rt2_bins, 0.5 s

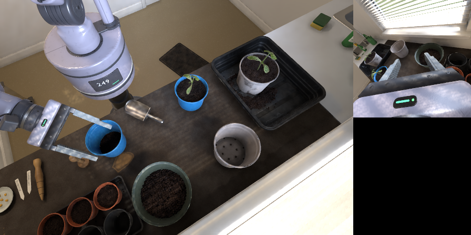R 548 -70 1240, 60 60 -53, 60 -77 -20, 78. Camera 780 52 1712, -36 17 -92, 50 86 -4

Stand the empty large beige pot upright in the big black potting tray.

0 171 204 100 117 162 75 106
